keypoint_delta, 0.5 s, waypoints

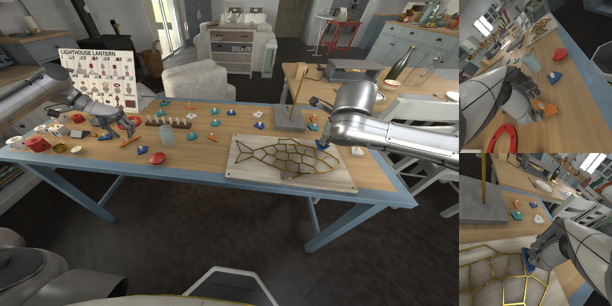R 353 378 431, -7 100 6, 78 2 62, 1, tips 17 41 134, 26 55 135, 6 61 135, -11 47 60. L -451 409 510, 7 100 1, -98 7 -18, 35, tips 14 -25 134, 25 -76 135, 6 -76 135, -11 -43 72. Base. Head 7 45. Camera 442, 0 71 70, 100 0 0

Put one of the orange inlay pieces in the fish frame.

R506521494504500502498500496t500512496i499494498m500494497r500499500 L500500500505500500496501499t500500501i500500500m500500500r500500500 B500500500
